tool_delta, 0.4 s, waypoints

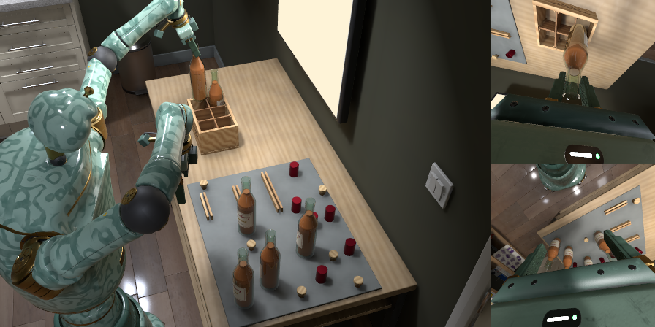R -175 980 949, 0 100 0, -2 0 100, 110. L -187 987 1596, 33 94 9, -29 1 96, 28. Base. Camera 2161, -1 69 72, 100 1 0

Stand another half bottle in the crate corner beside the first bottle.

R500499500 L507514520500500500490 B500500500
